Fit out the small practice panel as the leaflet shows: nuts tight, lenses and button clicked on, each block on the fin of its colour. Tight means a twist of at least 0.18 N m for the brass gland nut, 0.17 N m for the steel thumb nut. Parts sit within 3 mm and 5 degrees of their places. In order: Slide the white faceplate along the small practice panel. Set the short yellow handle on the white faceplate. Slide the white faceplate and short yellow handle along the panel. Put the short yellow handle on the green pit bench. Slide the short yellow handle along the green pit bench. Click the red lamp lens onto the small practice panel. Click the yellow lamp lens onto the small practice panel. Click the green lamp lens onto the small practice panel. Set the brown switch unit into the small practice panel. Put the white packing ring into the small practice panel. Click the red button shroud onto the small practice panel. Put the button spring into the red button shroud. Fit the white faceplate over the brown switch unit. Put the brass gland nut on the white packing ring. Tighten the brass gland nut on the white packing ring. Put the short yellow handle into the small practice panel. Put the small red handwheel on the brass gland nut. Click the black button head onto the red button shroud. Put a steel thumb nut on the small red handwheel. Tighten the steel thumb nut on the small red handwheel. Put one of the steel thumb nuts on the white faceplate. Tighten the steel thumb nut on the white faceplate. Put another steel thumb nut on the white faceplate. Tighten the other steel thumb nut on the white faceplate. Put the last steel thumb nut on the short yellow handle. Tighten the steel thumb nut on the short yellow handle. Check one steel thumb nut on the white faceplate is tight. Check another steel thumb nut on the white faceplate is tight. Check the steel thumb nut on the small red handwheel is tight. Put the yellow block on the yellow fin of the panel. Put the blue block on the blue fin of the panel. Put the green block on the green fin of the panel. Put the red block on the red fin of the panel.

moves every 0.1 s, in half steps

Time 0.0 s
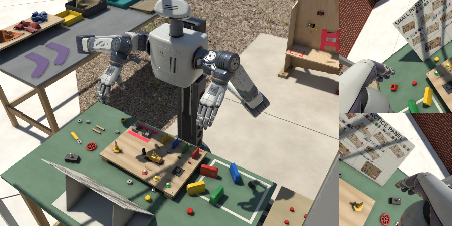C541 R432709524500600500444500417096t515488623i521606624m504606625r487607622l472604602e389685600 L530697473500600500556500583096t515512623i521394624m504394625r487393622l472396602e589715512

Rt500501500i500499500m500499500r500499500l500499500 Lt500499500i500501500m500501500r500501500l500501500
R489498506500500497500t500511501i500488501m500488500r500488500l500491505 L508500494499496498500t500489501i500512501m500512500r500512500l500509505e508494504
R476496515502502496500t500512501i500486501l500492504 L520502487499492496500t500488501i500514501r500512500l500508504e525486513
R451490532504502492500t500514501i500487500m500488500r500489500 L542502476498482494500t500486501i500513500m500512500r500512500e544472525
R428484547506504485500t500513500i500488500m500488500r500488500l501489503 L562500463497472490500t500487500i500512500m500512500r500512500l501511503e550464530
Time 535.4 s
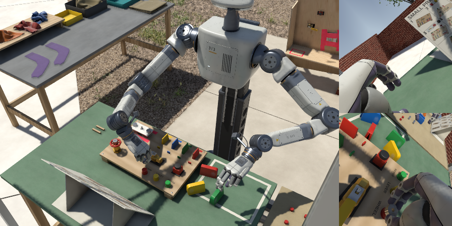C541 R463764478500600499587499450014t515532624i524562625m506560625r490542556l478542551e456724566 L546750429463587467564550558041t515481624i524425626m507426625r490460566l478461560e658720486

R528484534502426499500e503470468
R528486534502426499500
R528486534501424502500
R528490534503426500500
R529492531503430500500e507474472
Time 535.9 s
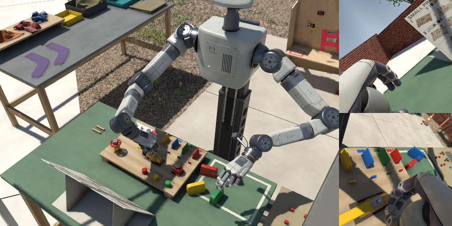C541 R470761486500600500599500511014t515532624i524562625m506560625r490542556l478542551e458718559 L546750429463587467564550558041t515481624i524425626m507426625r490460566l478461560e658720486

R522498529502440499500e495468484
R513508520500456500500e495476486
R507516512502474499500e500486493
R502514506502488499500
hold
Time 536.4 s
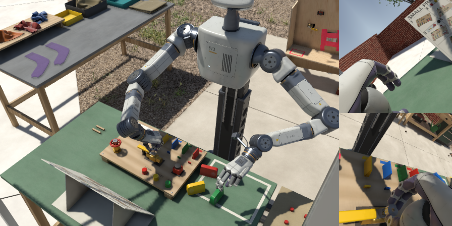C541 R473762491500600501590499543014t515532624i524562625m506560625r490542556l478542551e457714556 L546750429463587467564550558041t515481624i524425626m507426625r490460566l478461560e658720486

hold
hold
R503502500
R504504499500502500500
R504506499
R502506499
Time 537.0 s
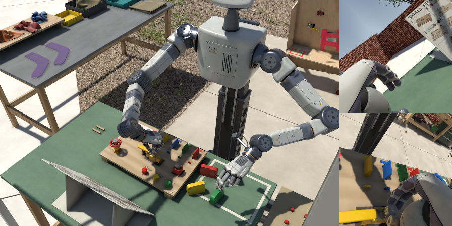C541 R473763491501600501590499543014t515532624i524562625m506560625r490542556l478542551e458714556 L546750429463587467564550558041t515481624i524425626m507426625r490460566l478461560e658720486

R500508500
R500510500
R500512500
R500512500
R500514500
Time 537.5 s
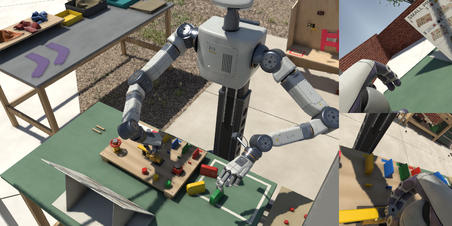C541 R473766491501600501590499543014t515532624i524562625m506560625r490542556l478542551e458715556 L546750429463587467564550558041t515481624i524425626m507426625r490460566l478461560e658720486

R500512500t499511497m501496498r499501500
hold
R500504500
hold
hold
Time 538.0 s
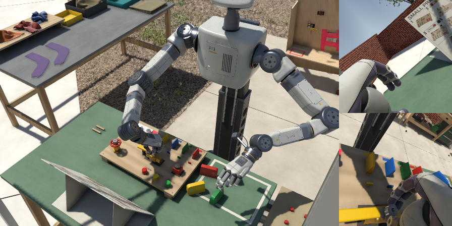C541 R473767491501600501590499543014t515532624i524562625m507560625r490543556l478542551e458715556 L546750429463587467564550558041t515481624i524425626m507426625r490460566l478461560e658720486

R500504500500542503500
R500504500500584503500
R498502501500608500500
R498502501499610498500e462538602
R500502500499610498500t503511497
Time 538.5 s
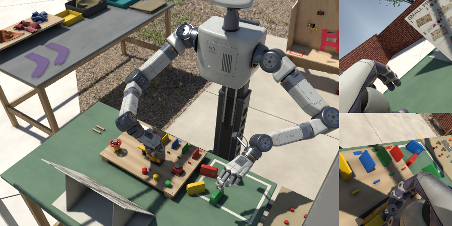C541 R473767491500600501598501481014t512532624i524561625m507561625r490543556l478542551e452722571 L546750429463587467564550558041t515481624i524425626m507426625r490460566l478461560e658720486

R501502502497612500500
R501502502497612500500
R501502502499612498500t505510497
R501502502499612498500
R503502500500612500500t506510497m499495498
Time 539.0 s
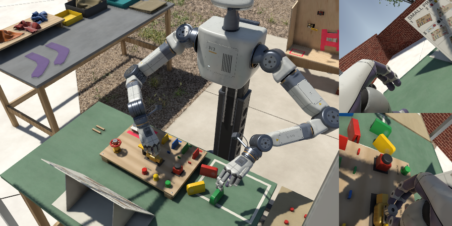C541 R473767491500600501542501409013t512533624i524561625m507561625r490543556l478542551e448728591 L546750429463587467564550558041t515481624i524425626m507426625r490460566l478461560e658720486

R503502500498612501500
R504502499498612501500
R504500499498614501500
R504500499498614501500
R504500499498612501500
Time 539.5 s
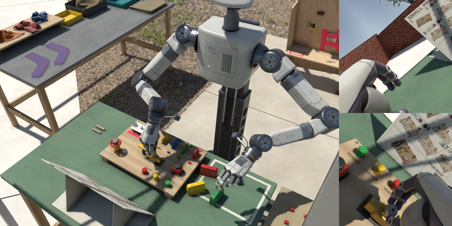C541 R473767492500600500451500413014t514532624i524561625m506560625r490543556l478542551e458739589 L546750429463587467564550558041t515481624i524425626m507426625r490460566l478461560e658720486

R504500499498612501500
R503500498500612500500t505511497i498494498m500496499
R503500498501606502500
R505500496501570502500
R503500498501530502500
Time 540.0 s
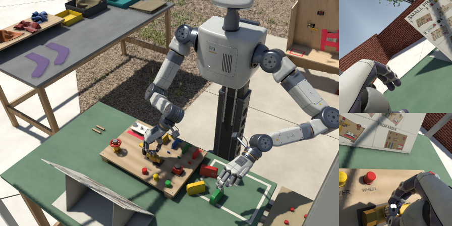C541 R474767491499600500402499479014t513532624i523562625m507561625r490543556l478542551e475746572 L546750429463587467564550558041t515481624i524425626m507426625r490460566l478461560e658720486

hold
Rt507510497
hold
Rt504505499i500497499m499497499
R503498498t499500500i500499500m500499500
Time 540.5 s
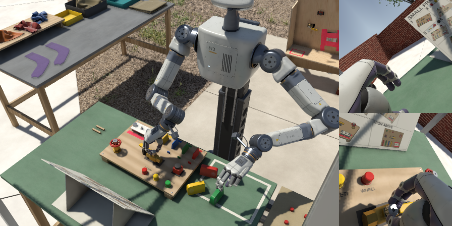C541 R474767491499600500402499482014t513532624i523562625m507561625r490543556l478542551e476746571 L546750429463587467564550558041t515481624i524425626m507426625r490460566l478461560e658720486

R503496498t500498500i500502500m500502500
R502492499t500496500i500504500m500504500
R502492499500476500500
R500492500500434500500e448488547
R500500503500398500500i500499500e422480576
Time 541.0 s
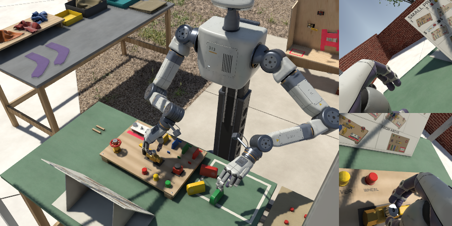C541 R475766491499600500407500464023t513528624i523566625m507566626r490543556l478542551e472745574 L546751429463587467564550558041t515481624i524425626m507426625r490460566l478461560e658720486

R498500504500384500500
R498500504502382499500
R500498503500382497500m500502500r500499502l500499501
R498498501499382498500t501499500i500501500l500499504
R497498500499384498500r500498506l500499503
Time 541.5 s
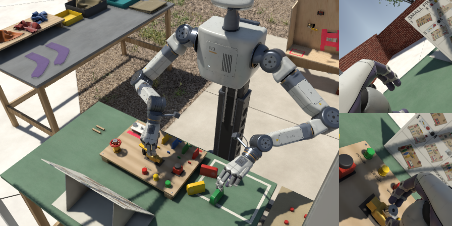C541 R474766492499600501480501402023t513528624i523565625m507567626r490542558l478541552e454736592 L546750429463587467564550558041t515481624i524425626m507426625r490460566l478461560e658720486

R496498501499390498500t501499500e450440510
R497498500499390496500t501500500i501501500r500500504l500500502e448422487
R496498498499392496500r500501503e460426467
R495498496500394497500r500500502
R498500497500392497500m499500499r500500502l501500502
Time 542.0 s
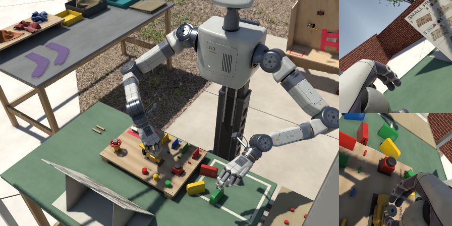C541 R473766492499600500567501425025t514527624i524566625m507567626r490541564l478540556e444721588 L546750429463587467564550558041t515481624i524425626m507426625r490460566l478461560e658720486

R500500497500388497500
R499498498500384497500r500500501
R500498497500382500500r500499501l500500501
R500500497500382500500l500500501
R502500499501382502500
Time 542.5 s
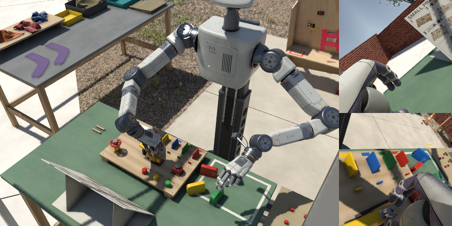C541 R473766491500600499599500514025t514527624i524566625m506567625r490540566l478540558e452715564 L546750429463587467564550558041t515481624i524425626m507426625r490460566l478461560e658720486

R502500499503390500500
R502502499503426500500l500499501
R500508500502468503500
hold
R497504502l501500501
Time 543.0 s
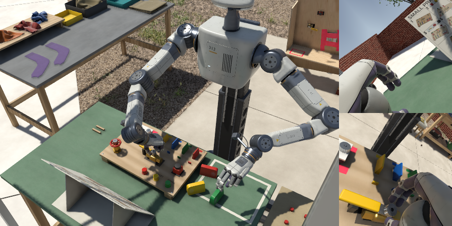C541 R473767490500600500578500562025t514527624i524566625m506567625r490540566l478539559e460711551 L546750429463587467564550558041t515481624i524425626m507426625r490460566l478461560e658720486

hold
hold
hold
Rt501503500i500496500m500496500
R500500500
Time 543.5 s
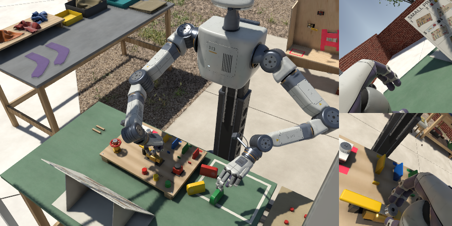C541 R473767491499600500579500562023t515528624i524566625m506566625r490540566l479539560e460711551 L546750429463587467564550558041t515481624i524425626m507426625r490460566l478461560e658720486

Rt500503500i500496500m500496500
Rt500503500i500496500m500496500
Ri500496500m500496500
Rt500500501i500501500m500501500
R500500500499522498500t500504499i499498499m500499499l500500499e484500515
R499502498499564498500t501510497i499495498m500496498r500500497l500500497
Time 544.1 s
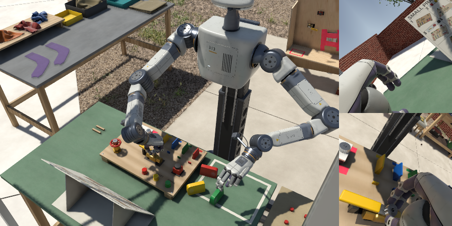C541 R473767490499600500581500558017t515530625i524562625m506563625r490540566l479539559e459711552 L546750429463587467564550558041t515481624i524425626m507426625r490460566l478461560e658720486

R498502501500598500500t501512496i499493498m500494498
R500502503499610498500t501508498i499494499m500497499r500500497
R500500503499612498500t502509497i498494498m500497499r500500497l501501498e451534605
R501500502499614498500t503511497i498494498m500496499l501501498
R501500502500614500500t503513496i498493498m500495498r500500497l501501498
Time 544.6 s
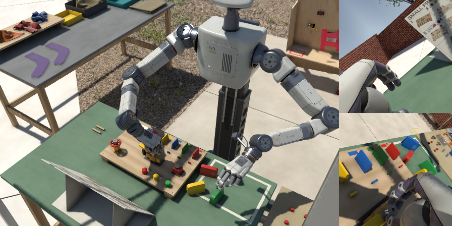C541 R473767491500600501596501473014t514532624i524561625m506561624r490540561l479540555e448719574 L546750429463587467564550558041t515481624i524425626m507426625r490460566l478461560e658720486

R501500502500612500500r500501497l500500498
R501500502497612500500l500500498
R504502502497610500500t504512496r500501497l500500498e508544567
R503502500498606501500e528562547
R503502500500608500500t504512496r500501498l500501498
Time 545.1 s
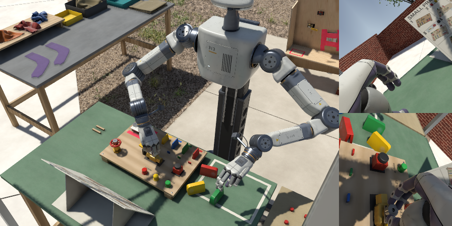C541 R473767492500600500534500406014t514533623i524561625m506561624r490541557l478541552e447727593 L546750429463587467564550558041t515481624i524425626m507426625r490460566l478461560e658720486

R504500499500608500500
R504500499500610503500
R504500499500612503500r500502499
R504500499501614502500
R505500496501612502500
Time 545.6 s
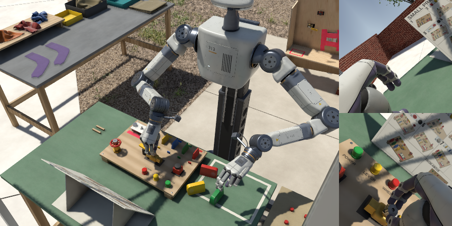C541 R474767492501600499444500417014t514533623i524561625m506561624r490543556l478542551e458739588 L546750429463587467564550558041t515481624i524425626m507426625r490460566l478461560e658720486

R505500496501614502500
R506500498501598502500
R506500498501560502500
hold
hold
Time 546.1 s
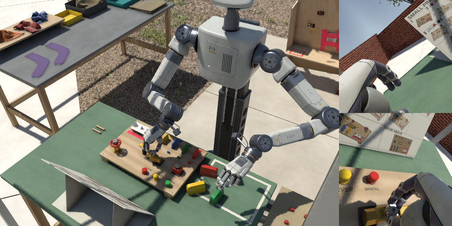C541 R474767491500600499405499467014t514533623i524561625m506561624r490543556l478542551e472745575 L546750429463587467564550558041t515481624i524425626m507426625r490460566l478461560e658720486

hold
R503498498t504510497m500495498
R503496498t502504499i500497499m500498499
R503494498t500499500i500501500m500501500
R502490499503492500500t500497500i500503500m500503500
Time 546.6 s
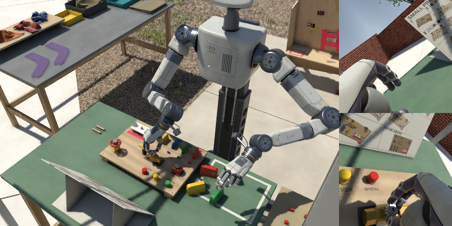C541 R474767491500600499405500467015t514532623i524562626m506562625r490543556l478542551e472745574 L546750429463587467564550558041t515481624i524425626m507426625r490460566l478461560e658720486

R502492499503456500500t500497500i499503500m500503500e464486525
R500496500501418502500i500502500e436478558
R498500504500394500500t500499500i500501500
R498500504502386499500i500502500m500501500r500499502l500499501
R497500502502386499500t501499501r500498504l500499504
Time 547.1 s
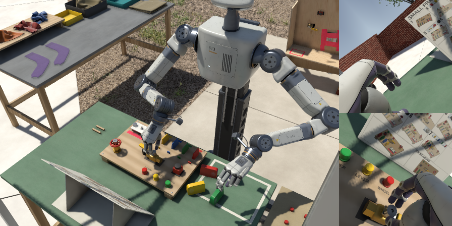C541 R474766492499600501445500417021t514529623i524565626m506565625r490543556l478541551e459739587 L546750429463587467564550558041t515481624i524425626m507426625r490460566l478461560e658720486

R498500501499386498500t501498501r500497505l500499503
R498502501499388498500m500501501r500499506l501499505
R497500500499390498500r500499504l500500503
R496500498499392498500m500501500r500500504l500500503
R496500498499390498500
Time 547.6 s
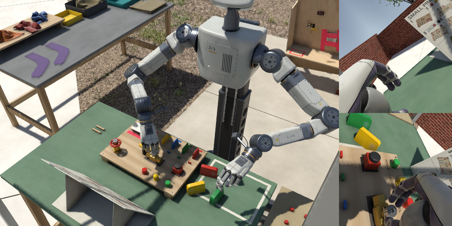C541 R473766492499600501535501406024t515527624i523567626m506567625r490540564l478540557e447727592 L546750429463587467564550558041t515481624i524425626m507426625r490460566l478461560e658720486

R499500498500390497500r500500502l501499502
R499500498500388497500l501499502
R499500498500386497500
R500500497500386500500
R500500497500386500500
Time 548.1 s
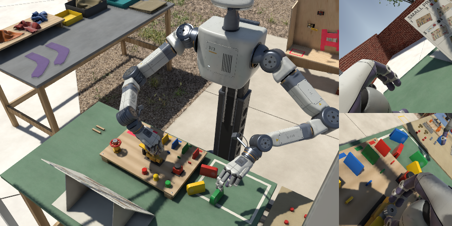C541 R473766491500600500597500474025t515527624i523567626m506567625r490540566l479539559e449721575 L546750429463587467564550558041t515481624i524425626m507426625r490460566l478461560e658720486

R500500497500386500500
R500500497503388500500
R503500498503390500500e547446404
R502502499501420502500
R498506501501462502500
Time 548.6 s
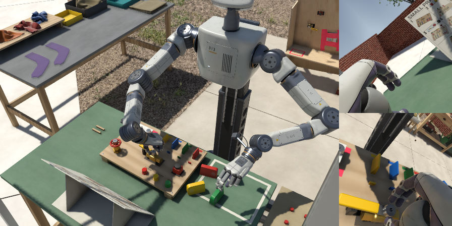C541 R473766490501600500581500559025t515527624i523567626m506567625r490540566l479539559e459711552 L546751429463587467564550558041t515481624i524425626m507426625r490460566l478461560e658720486

R498508504
hold
hold
hold
hold
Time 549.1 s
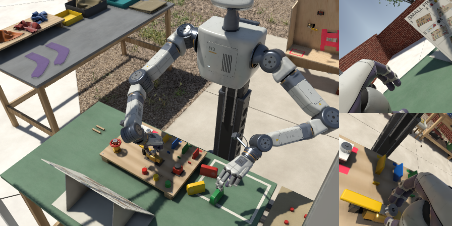C541 R473767491500600500578500562025t515527624i523567626m506567625r490540566l479539559e460711551 L546750429463587467564550558041t515481624i524425626m507426625r490460566l478461560e658720486

Rt500505500i500494500m500496500
hold
Ri500494500m500496500
Rt500499500i500498500m500496500
R500502500500516500500t500501500i500498499m501500500
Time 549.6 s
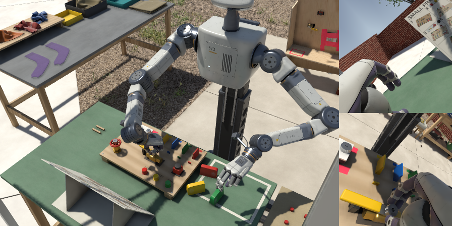C541 R473767491500600500578500562017t515530625i524562626m506563625r490540566l479539559e460711551 L546750429463587467564550558041t515481624i524425626m507426625r490460566l478461560e658720486

R500502500500556500500t501507498i499495498m500498499e470512540
R500502500500592500500t501513496i499493498m500496498r500500497l500500497
R498500501500610500500t502517495i499491498m499493497
R500500500498614501500t502515495r500500497l501500497
R500500500498612501500r500500497l501501498e454528605
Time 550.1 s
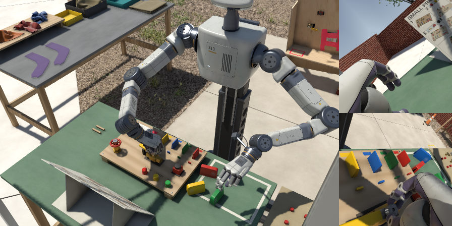C541 R473767491499600501600501496013t514533624i525561626m506562625r491540563l479539557e451717568 L545750429463587467565550558041t515481624i524425626m507426625r490460566l478461560e658720486

R501500502497614500500t504514496i498491497l501501498
R501502502499612498500r500500497l500500498
R501502502499612498500r499500497l500500498
R503502500499610498500e506540568
R503502500497610500500t506514496r500501498l500501498e537576552
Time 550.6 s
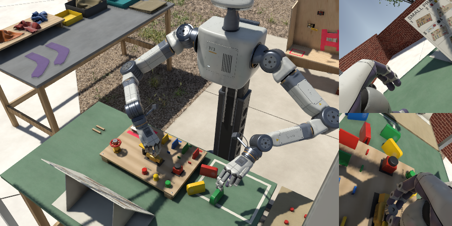C541 R473767492499600500555501416012t513533624i525560626m506561624r490540559l479540553e445722590 L546750429463587467564550558041t515481624i524425626m507426625r490460566l478461560e658720486

R502502499500612500500e553586530
R502502499500614500500
R502502499500614500500i497491497r499501499l500501499
R503502498501614502500
R503502498501614502500
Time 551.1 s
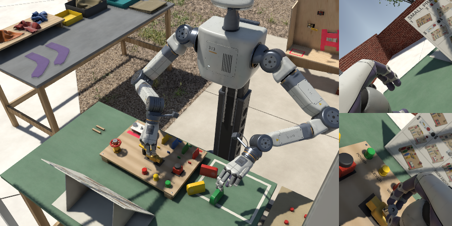C541 R474767492500600499463500407013t514533624i524560626m506561624r490541557l478542552e457739591 L546750429463587467564550558041t515481624i524425626m507426625r490460566l478461560e658720486

R503502498501614502500r500501499
R503502498501612502500
R503502498503602500500
R503500498503564500500
hold
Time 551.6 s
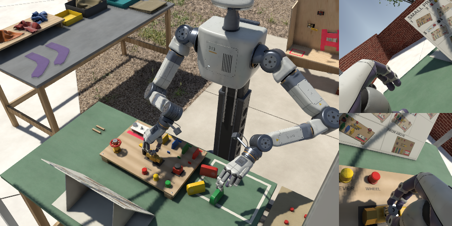C541 R474767491500600499406499466013t514533624i524560626m505561624r490542556l478542551e474747575 L546750429463587467564550558041t515481624i524425626m507426625r490460566l478461560e658720486

hold
hold
R502500499t505513496i498491497m500496499r500501499
R502498499t502506499i499496499m500498500
R502494499t500499500i500501500m500501500r500499500
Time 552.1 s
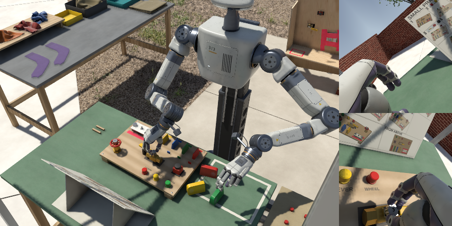C541 R474767491499600500406499467013t514533624i524561626m505561625r490543556l478542551e475747575 L546750429463587467564550558041t515481624i524425626m507426625r490460566l478461560e658720486

R502492499502494499500t500497500i500503500m500503500r500499500
R502494499500458500500t500496500i500504500m500504500e465490527
R500498500500418500500t500496500i500504500m500503500
R498500504500392500500
R496500505502386499500t501498500i500502500r500499504l500500502
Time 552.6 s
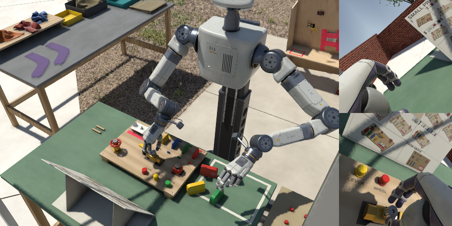C541 R474766491499600500430500429023t514528624i524566626m505566625r490542556l478542551e465744583 L546750429463587467564550558041t515481624i524425626m507426625r490460566l478461560e658720486

R498500504502386499500m501500500r500499503l500499503
R498500501499386498500m501500500r500499507l501497504
R500500500499386498500l501498505
R497500500500388497500r500500503l500500503
R496500501500386497500r500500502l500500503
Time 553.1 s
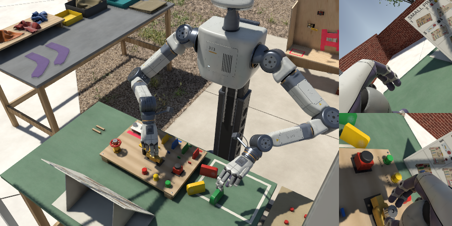C541 R474766492499600501519501402025t515527624i524567626m506566625r490540563l479539557e451732593 L546750429463587467564550558041t515481624i524425626m507426625r490460566l478461560e658720486

R494500499500386497500r500500502
R499500498500386497500m500501500
R500498497500386497500r500500502l500500501
R500500497500388497500i500500499r500500501
R500500497500388497500
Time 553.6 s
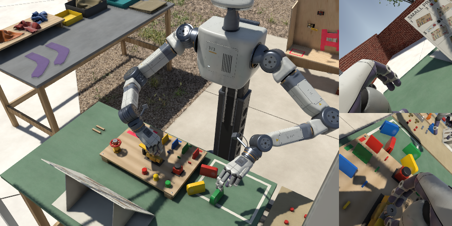C541 R473766491499600500592501460025t515527624i524567626m506567625r490540566l478539559e450724578 L546750429463587467564550558041t515481624i524425626m507426625r490460566l478461560e658720486

R502500499502388499500
R502500499502386499500
R500500497502386499500e545448398
R500500497503394500500e539434413
R499502498501428502500
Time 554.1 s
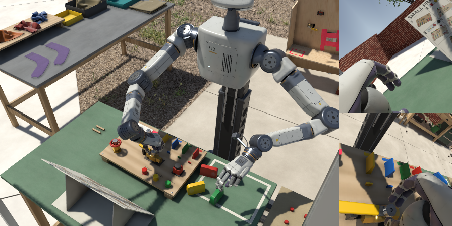C541 R473766490501600500586499551025t515527624i524567625m506567625r490540566l478539559e459713554 L546750429463587467564550558041t515481624i524425626m507426625r490460566l478461560e658720486

R498506501e507472477
hold
hold
hold
hold
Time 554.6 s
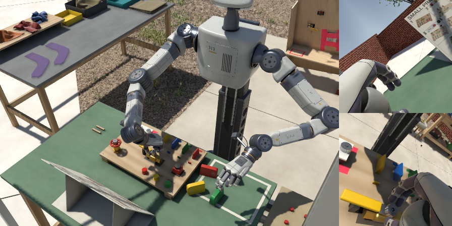C541 R473767490500600500579500562025t515527624i524567625m506567625r490540566l478539559e459709551 L545750429463587467564550558041t515481624i524425626m507426625r490460566l478461560e658720486

Rt500505500i500496500m500495500
hold
Ri500496500m500495500
Rt500504500i500496500m500495500
R500500500500506500500t501499500i500496500m500500499
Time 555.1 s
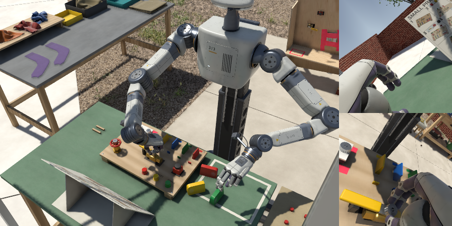C541 R473767490500600500579500562017t514531625i524563625m506562626r490540566l478539559e459709551 L546750429463587467564550558041t515481624i524425626m507426625r490460566l478461560e658720486

R500502500500542500500t501504499i499499500m500498499
R498502501500582500500t501510497i499497499m500496498r500500498l501500498
R497502502500608500500t502516495i498495498m500493498r500500497
R497500502500612500500t502516495i499493497r500500497l501500497e446532601
R500500503498614501500i499492497m499493497r500500497
